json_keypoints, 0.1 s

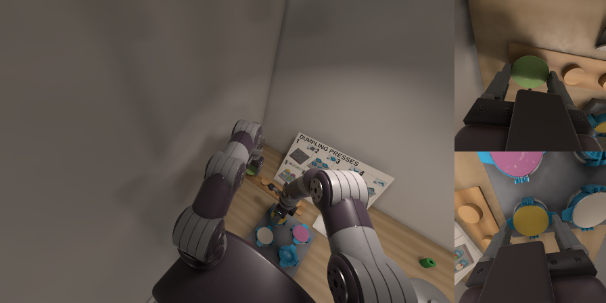R 401 71 74, 0 0 -100, -100 3 0, 79. L 540 323 52, 0 0 -100, -3 -100 0, 69. Base. Camera 4 53 882, 50 42 -76, 65 -76 0
{"right": {"points": [401.2, 71.0, 194.0, 450.9, 69.2, 74.1, 351.7, 71.8, 74.0]}, "left": {"points": [539.4, 322.9, 171.7, 538.6, 278.4, 51.7, 541.2, 367.5, 51.7]}, "base": [0.0, 0.0, 0.000]}

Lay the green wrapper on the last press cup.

{"right": {"points": [406.3, 54.8, 205.2, 435.9, 55.0, 85.2, 376.8, 53.4, 85.2]}, "left": {"points": [525.2, 303.4, 201.5, 520.9, 260.6, 81.5, 530.2, 346.0, 81.4]}, "base": [0.0, 0.3, 0.000]}
